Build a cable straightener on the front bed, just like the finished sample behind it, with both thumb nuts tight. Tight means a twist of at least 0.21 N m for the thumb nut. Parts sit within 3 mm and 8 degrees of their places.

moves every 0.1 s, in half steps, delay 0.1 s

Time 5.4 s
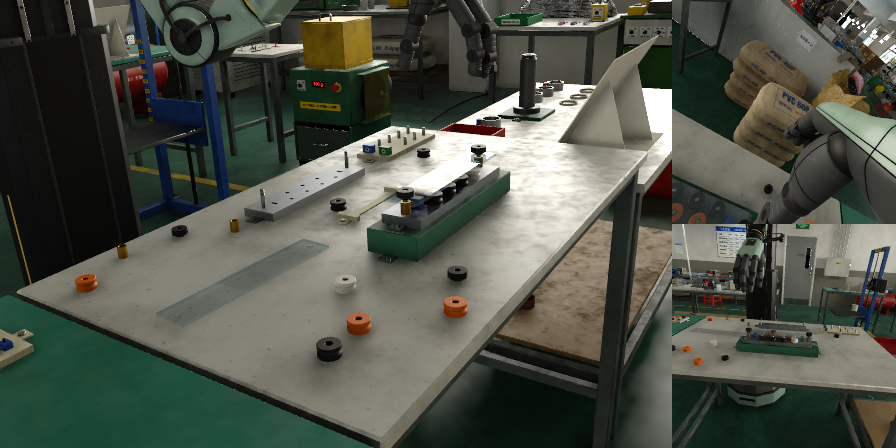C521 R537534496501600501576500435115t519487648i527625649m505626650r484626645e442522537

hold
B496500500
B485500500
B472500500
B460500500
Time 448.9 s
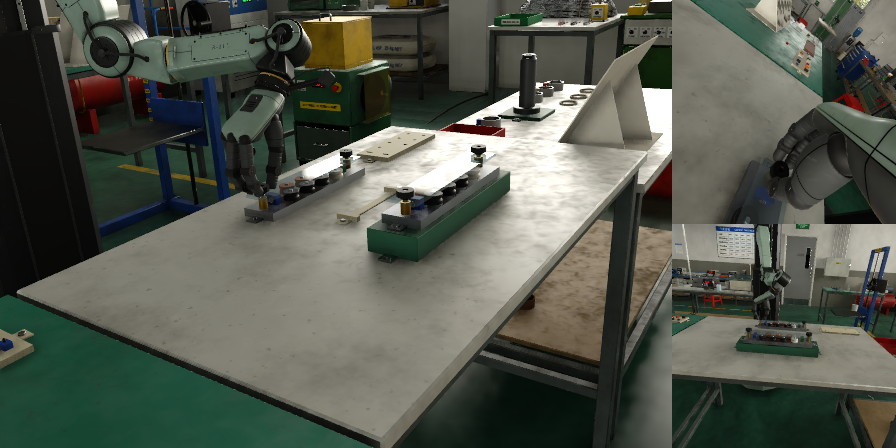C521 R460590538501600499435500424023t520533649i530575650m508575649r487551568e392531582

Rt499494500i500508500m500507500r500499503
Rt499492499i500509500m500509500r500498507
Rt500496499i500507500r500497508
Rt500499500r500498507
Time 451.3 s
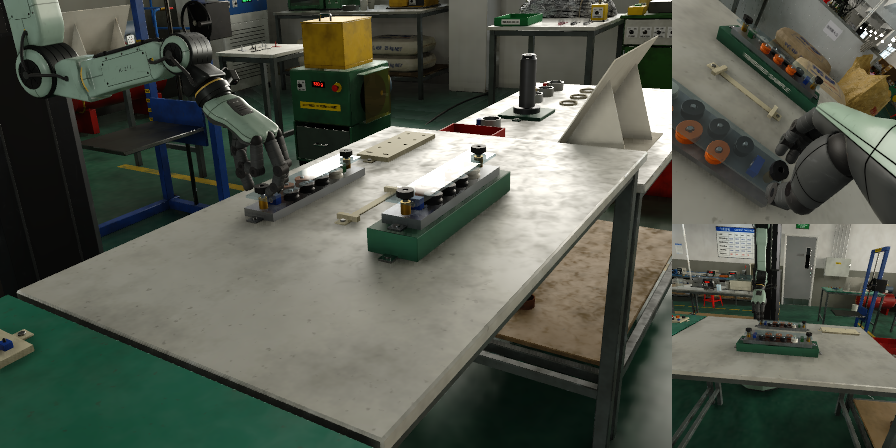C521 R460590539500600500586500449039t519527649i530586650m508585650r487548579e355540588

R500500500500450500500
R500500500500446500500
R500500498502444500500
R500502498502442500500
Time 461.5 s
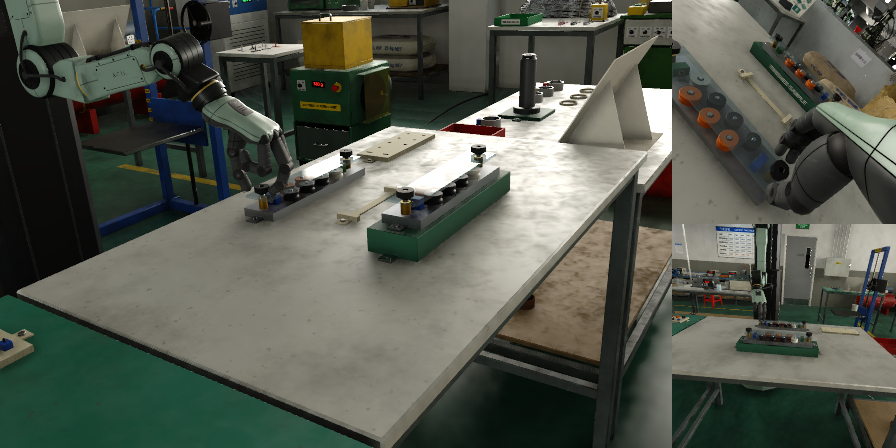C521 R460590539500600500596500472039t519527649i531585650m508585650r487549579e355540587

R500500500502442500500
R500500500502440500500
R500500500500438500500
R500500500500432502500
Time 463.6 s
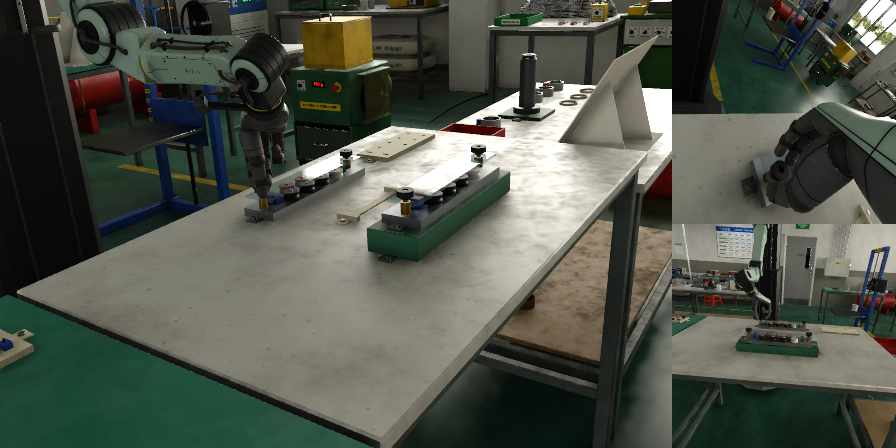C521 R459590539499600500487500599032t519530649i531582650m508581650r487549579e399522557

Rt500504500i500495500m500494500
Rt500504500i500495500m500494500
Rt500504500i500495500m500494500
Rt500499500i500495500m500499499
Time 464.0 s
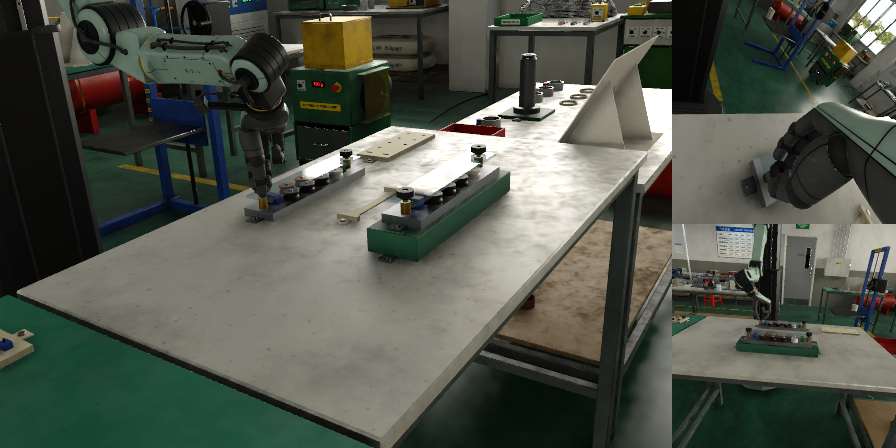C521 R459590539499600500487500599022t520534649i531576650m508575651r487549579e399522557

Rt500499500i500495500m500500499
R500502498i499495500
Rt500507499i499498499m500495499
Rt501512497i499496498m499492498r500500497
R502500498500504498500t501517495i499494497m499490496r500500496
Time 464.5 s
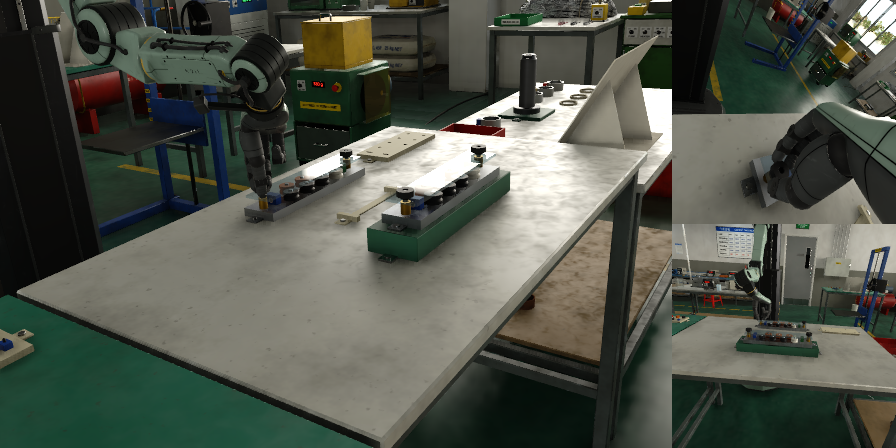C521 R459590539499600500487499599020t520534649i531573651m508575650r487549579e399522557

R502500500500516500500t501514496m499492497
R500500500500532500500i498493498m500491497r500500497
R500500500500548500500t501514496m500491497r500500497
R500500500500560500500r500500497
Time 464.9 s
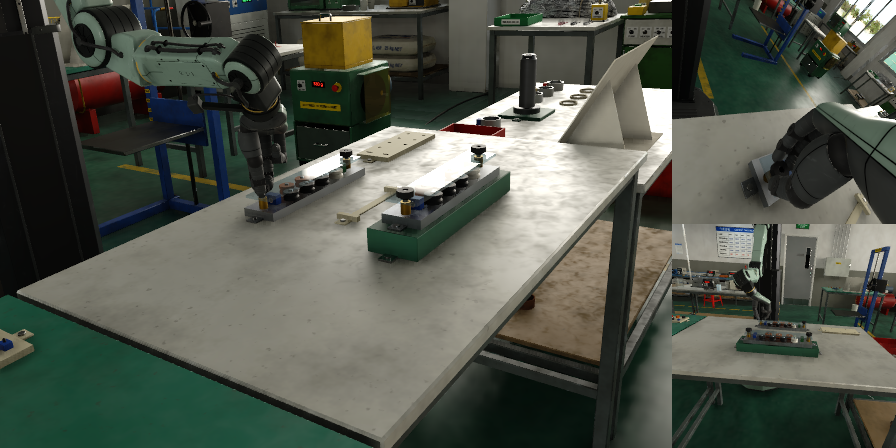C521 R459590539499600501500499600018t520536648i531573650m508574650r487549575e396524558

R500500498500564498500t501515496r500501497
R500500498500564498500r500501497
R500500500500564500500
R500500500500564500500m500491496r500501497
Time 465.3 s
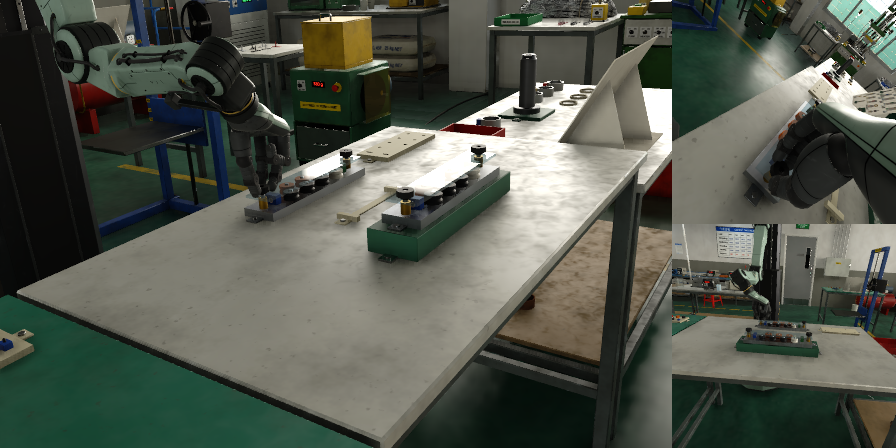C521 R460590540500600501547499589018t520537648i531573650m508574650r487550571e384531563

R500500500498564500500
R500500500498562498500
R500500500500562498500r500501498
R500500498500564500500
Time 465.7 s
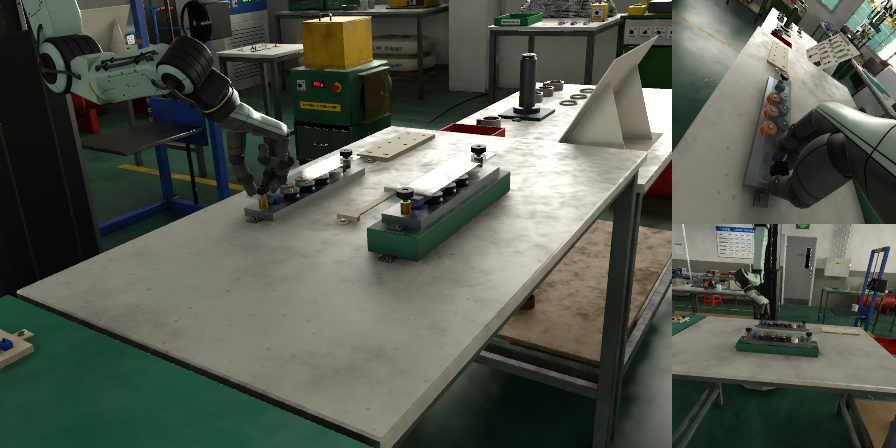C521 R460590540500600501583500556018t520536649i531573650m508574650r487551568e372536572

R500500498500564500500
R500500500498562498500
R500500500498560498500
R500498500500558500500
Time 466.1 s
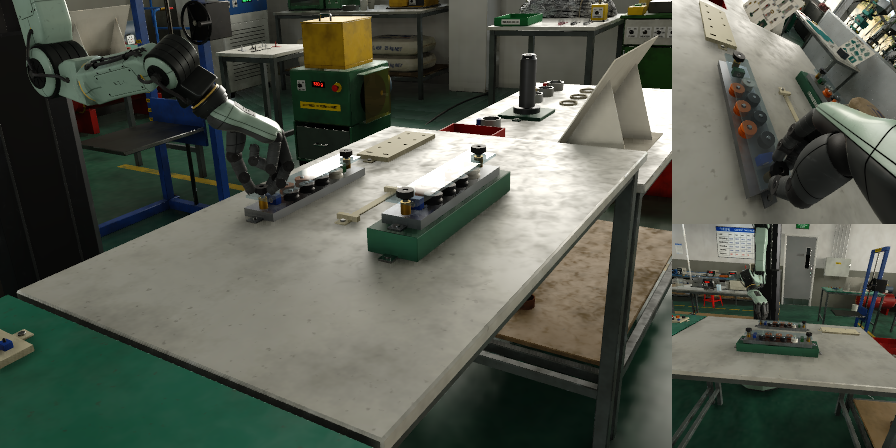C521 R460590539500600501600500509018t520536649i531573650m509574650r487551567e361539582

R502498500500556500500
R502500500500554500500
R500498500500552500500
R500500498498552500500
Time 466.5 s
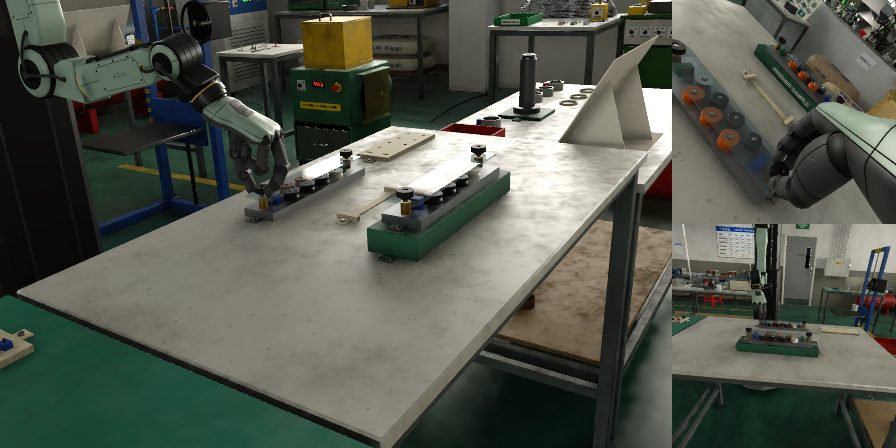C521 R461590539500600501594500466018t520536649i531572650m509573650r487551567e356540587

R500500498498554500500
R500498500500554500500
R500498498500554500500
R500500498500556500500
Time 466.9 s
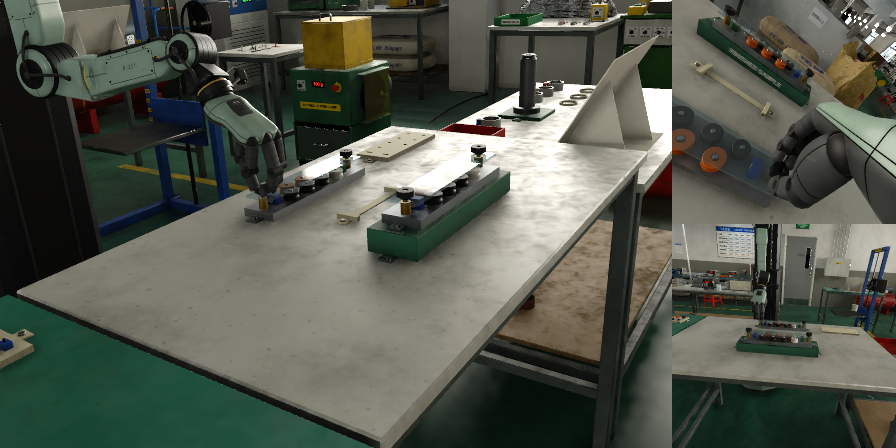C521 R461590539501600501572500431018t519536649i531572650m509573650r487551567e355540588

R500500500500558500500
R500498500500562500500
R500500498500564502500
R500500500500564502500
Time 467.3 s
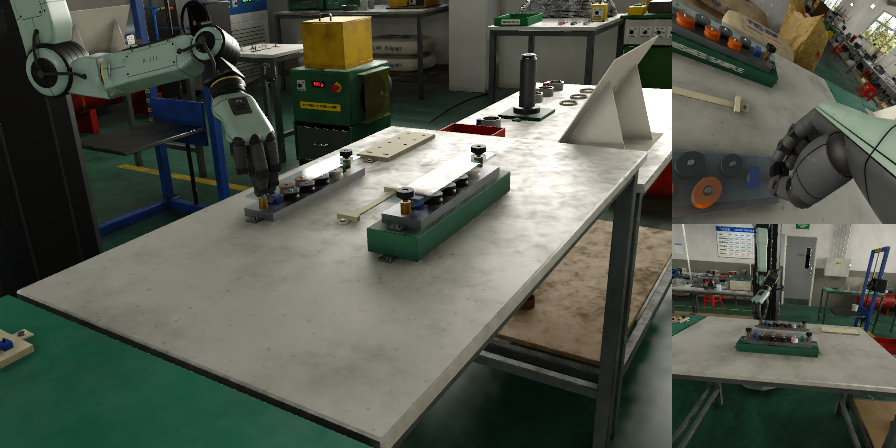C521 R461590539502600500535499406018t519536649i531572650m509573650r487551567e361539587

R500500500502564502500
R500500500502564502500
R500500500500564502500
R500500500500564502500
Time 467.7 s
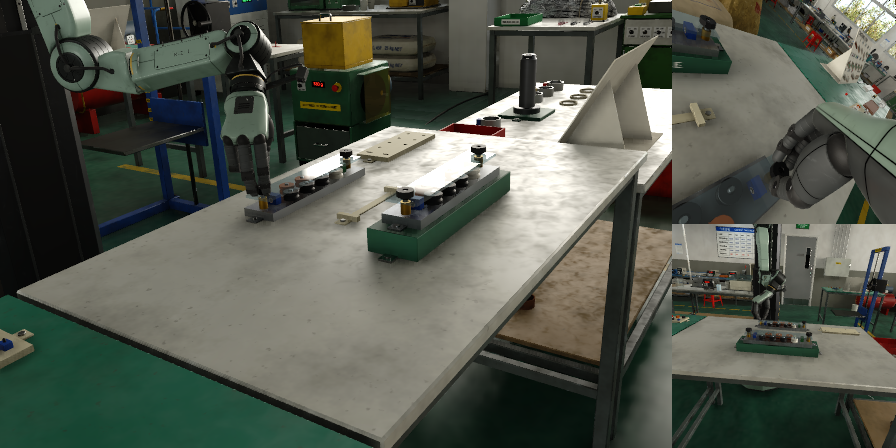C521 R460590538502600500486500401018t519536649i530572650m509573650r487551567e375537585

R500498500502564502500
R500498500502554502500
R500498500502540502500
R500498500502524502500
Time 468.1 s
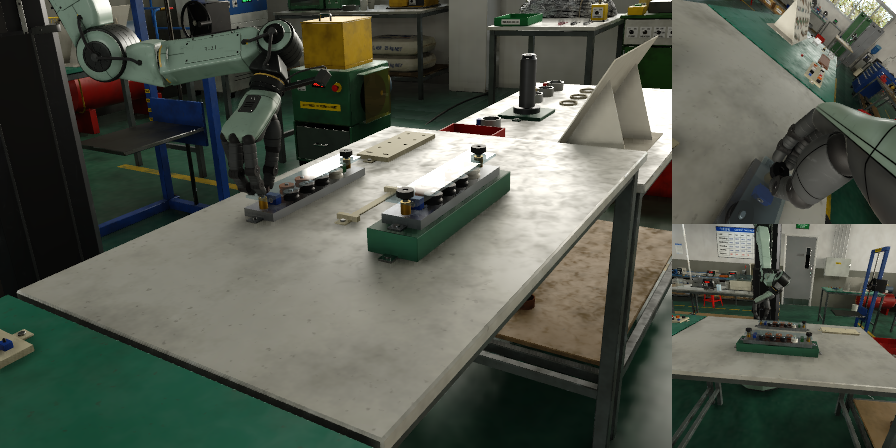C521 R460590538501600498443499418017t518536649i530572650m508573650r487551567e389532583

hold
hold
R500498500502500500500t503514496i499495498
R500500500t501506499i500498500m500496499
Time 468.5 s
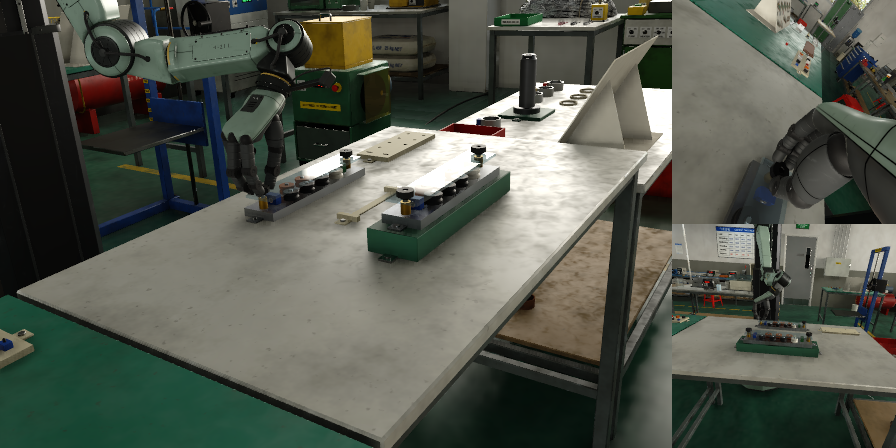C521 R460590538501600499435499424017t518536649i531572650m508573650r487551567e392531582

Rt500499500i500501500m500501500
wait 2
Rt500499500i500501500m500501500
Rt500498500i500502500m500502500
Rt500494500i500507500m500507500r500499502
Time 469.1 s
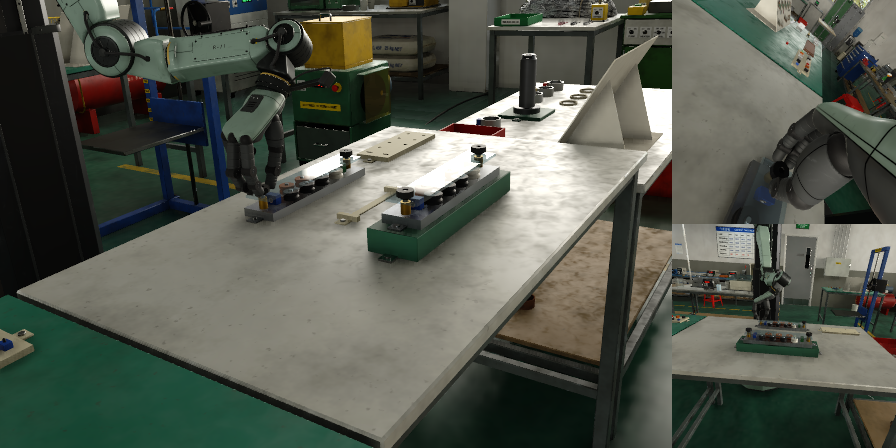C521 R460590538501600499434500425022t518534649i531574650m508576650r487551567e392531582

Rt501492500i499512500m500511499r500498506
Ri500510500r500498509
Rt501498500i500505500m500504500r500498508
Rt501500500r500499506
